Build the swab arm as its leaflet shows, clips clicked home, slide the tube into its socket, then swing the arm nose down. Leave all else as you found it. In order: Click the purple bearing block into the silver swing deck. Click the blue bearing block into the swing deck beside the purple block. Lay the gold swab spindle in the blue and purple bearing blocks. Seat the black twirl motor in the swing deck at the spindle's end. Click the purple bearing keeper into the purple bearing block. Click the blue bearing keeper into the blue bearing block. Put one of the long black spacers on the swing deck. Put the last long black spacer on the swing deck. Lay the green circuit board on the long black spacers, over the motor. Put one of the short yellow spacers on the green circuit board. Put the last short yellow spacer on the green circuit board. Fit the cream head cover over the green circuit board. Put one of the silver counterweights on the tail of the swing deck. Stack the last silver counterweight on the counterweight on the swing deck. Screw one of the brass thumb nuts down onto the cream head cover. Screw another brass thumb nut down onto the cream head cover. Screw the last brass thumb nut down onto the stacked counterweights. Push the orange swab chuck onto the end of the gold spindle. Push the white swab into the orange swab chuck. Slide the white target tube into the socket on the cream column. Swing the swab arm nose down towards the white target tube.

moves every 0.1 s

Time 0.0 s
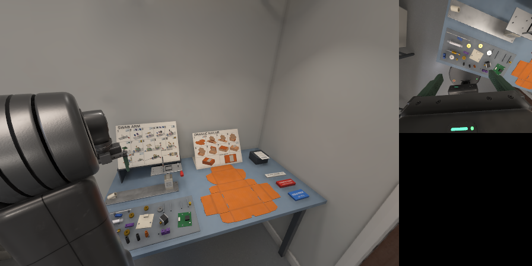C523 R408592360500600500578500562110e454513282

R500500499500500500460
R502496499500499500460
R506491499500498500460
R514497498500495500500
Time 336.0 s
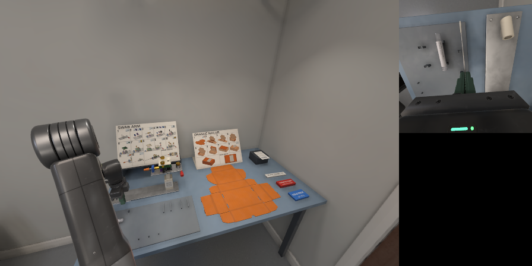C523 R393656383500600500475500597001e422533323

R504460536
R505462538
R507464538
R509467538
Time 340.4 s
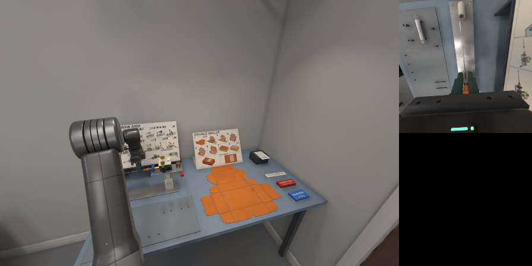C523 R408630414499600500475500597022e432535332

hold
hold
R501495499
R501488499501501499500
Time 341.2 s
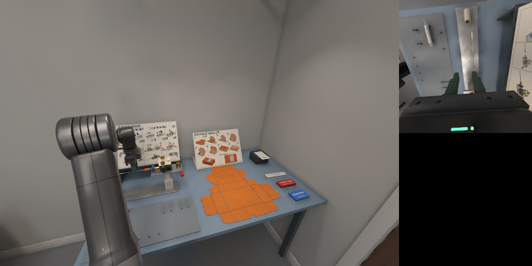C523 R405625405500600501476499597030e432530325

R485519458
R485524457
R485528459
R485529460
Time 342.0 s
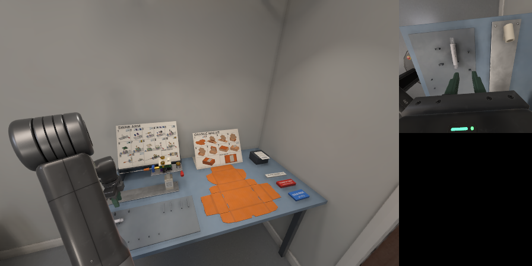C523 R392650372500600501476499597030e425527314

R491529472
R493526479
R496520486
R498515491
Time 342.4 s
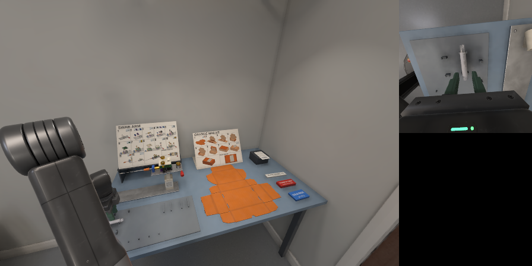C523 R390661365500600501476500597030e419530314

R500508496
hold
hold
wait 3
R500500499
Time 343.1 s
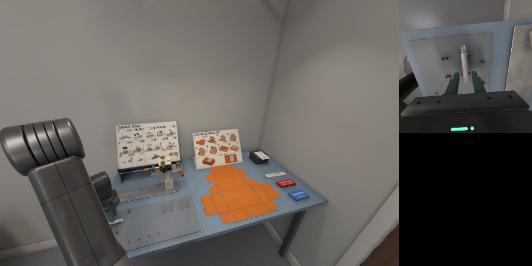C523 R389662364500600500476500597030e418531315

hold
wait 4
R502499500
hold
hold
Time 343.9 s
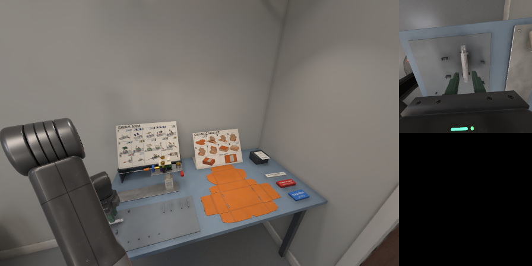C523 R389662364500600500476500597030e418531315

hold
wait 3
R500507499
R499514499
R499517499
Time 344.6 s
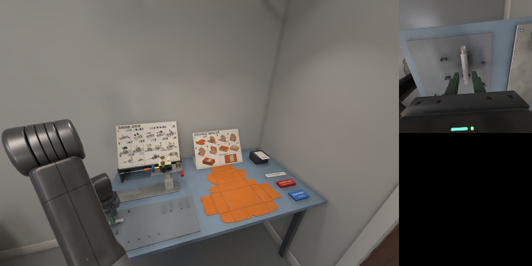C523 R389666364500600500476500597030e416532316

R501515499
R501512499
R501508500
hold
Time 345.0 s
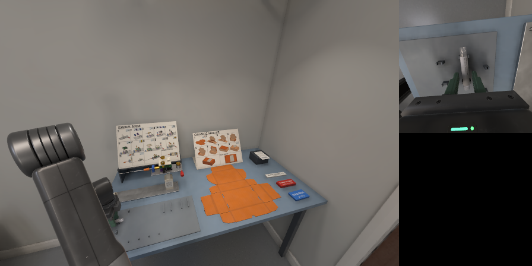C523 R389671364500600500476500597030e413535319

hold
hold
R501500499500500500470
hold
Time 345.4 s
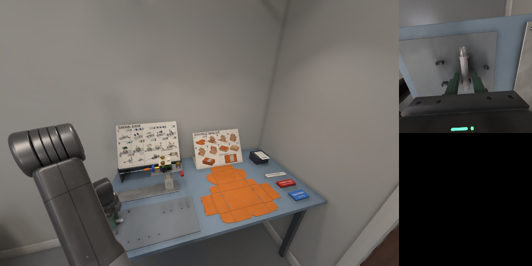C523 R389671364500600500476500597030e413535319

hold
hold
hold
hold
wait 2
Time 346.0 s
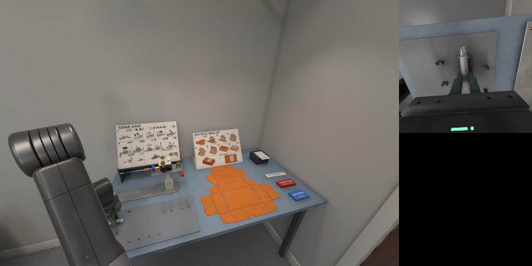C523 R389671364500600500476500597015e413535319

R500492499
R500485501500499499500
R500480510501497497500
R500480521503494494500
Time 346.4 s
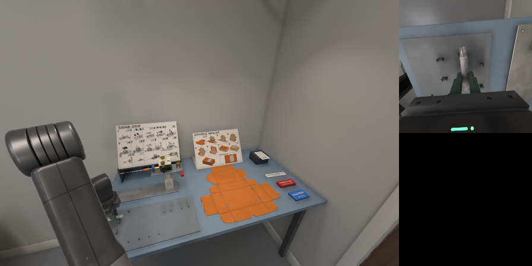C523 R389665367503600501473499596015e415533317

R499484532506491491500
R498488538508489490500
R497491542509489489500
R497492543509489489500
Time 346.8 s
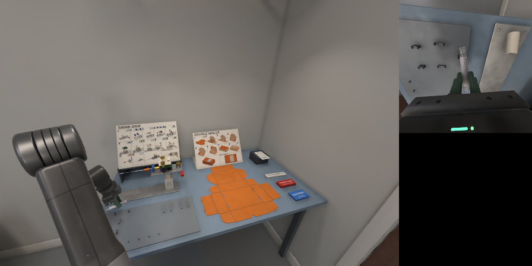C523 R388660384517598513458495590015e413536320

R497493543510488489500
R496494542510488490500
R495495542511488491500
R494495542511488491500
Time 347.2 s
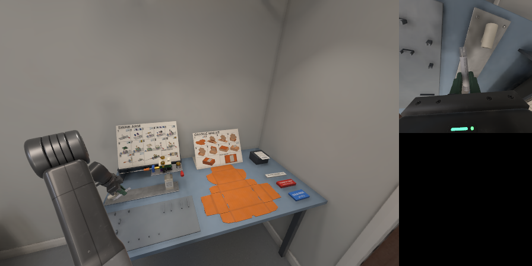C523 R386658402527591531442490581015e408543326

R493496538510490492500
R492498531509492494500
R491500519506495497500
R492502507503497499500
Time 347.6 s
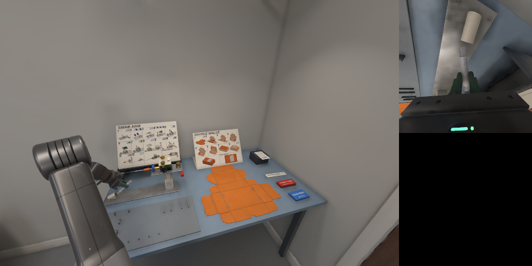C523 R383658413530585543433487573015e405549330

R495502501
hold
hold
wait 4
R499499499
